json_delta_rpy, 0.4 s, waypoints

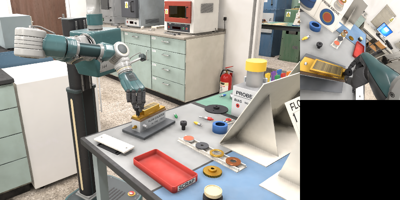R 437 -199 113, 0 0 -100, 93 -36 0, 13, tips 15 27 124, 15 66 125, 7 44 74, -10 40 66, -21 39 60. Base. Camera 1084 -1032 524, -54 77 -34, 82 57 -2

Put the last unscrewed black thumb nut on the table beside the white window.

{"arm": {"position": {"x": -0.2, "y": -0.5, "z": 0.7}, "rotation": {"roll": -0.1, "pitch": 0.1, "yaw": 29.8}, "grip": 0.00, "thumb": {"thumb_x": 2.0, "thumb_y": 12.7, "thumb_z": -3.9}, "index": {"index_x": 2.4, "index_y": -12.6, "index_z": -4.1}, "middle": {"middle_x": 0.0, "middle_y": 0.0, "middle_z": -3.0}, "ring": {"ring_x": 0.0, "ring_y": 0.0, "ring_z": -4.0}, "little": {"little_x": 1.0, "little_y": 0.0, "little_z": -3.0}}}
